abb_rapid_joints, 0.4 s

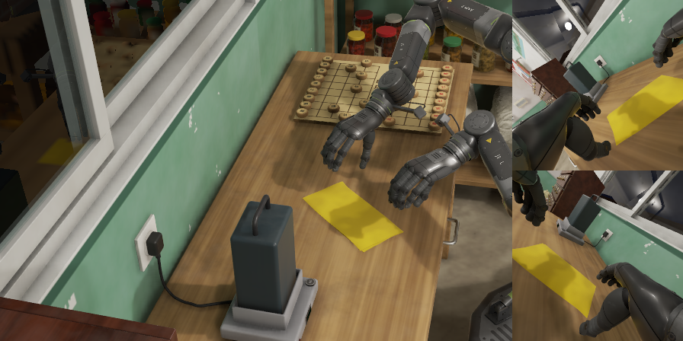R joints 47 92 -58 129 15 -28 73, 477 -343 64, 40 7 -91, 90 17 40, 87, tips 16 -6 124, 21 96 125, 4 96 125, -13 96 121, -28 97 106. L joints 74 -5 -86 106 -1 -109 85, 462 -139 81, 45 -2 -89, -89 3 -45, 54, tips 15 -11 124, 21 -81 125, 4 -80 125, -12 -81 122, -28 -82 109. Torso joints 169. Camera 1343 969 1153, -35 -74 -57, -88 47 -7
T_ROB_R: MoveAbsJ [46.7,92.3,-58.1,128.6,15.3,-28.3,73.4], vmax, fine, tool0;
T_ROB_R: g_MoveTo 86.9;
T_ROB_R: Set_thumb [15.5,-6.0,123.8];
T_ROB_R: Set_index [20.7,96.0,125.5];
T_ROB_R: Set_middle [4.1,95.8,125.3];
T_ROB_R: Set_ring [-12.8,96.2,121.3];
T_ROB_R: Set_little [-28.3,96.8,106.3];
T_ROB_L: MoveAbsJ [73.6,-5.1,-86.3,105.9,-0.9,-109.0,85.2], vmax, fine, tool0;
T_ROB_L: g_MoveTo 53.9;
T_ROB_L: Set_thumb [14.7,-11.4,123.8];
T_ROB_L: Set_index [21.4,-80.5,125.2];
T_ROB_L: Set_middle [3.8,-80.0,125.5];
T_ROB_L: Set_ring [-12.4,-81.3,121.8];
T_ROB_L: Set_little [-28.0,-82.4,109.1];
Set_torso [168.6];

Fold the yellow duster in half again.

T_ROB_R: MoveAbsJ [51.7,86.5,-48.8,121.8,64.2,-37.1,25.0], vmax, fine, tool0;
T_ROB_R: g_MoveTo 83.0;
T_ROB_R: Set_thumb [15.2,-2.9,124.6];
T_ROB_R: Set_middle [3.7,96.4,125.8];
T_ROB_R: Set_ring [-12.7,96.2,121.2];
T_ROB_R: Set_little [-28.1,96.8,106.4];
T_ROB_L: MoveAbsJ [78.2,5.4,-79.7,115.3,12.3,-105.0,79.7], vmax, fine, tool0;
T_ROB_L: g_MoveTo 52.7;
T_ROB_L: Set_thumb [14.6,-12.7,123.9];
T_ROB_L: Set_index [20.7,-79.8,125.9];
T_ROB_L: Set_middle [4.4,-79.3,125.5];
T_ROB_L: Set_little [-27.7,-81.7,109.9];
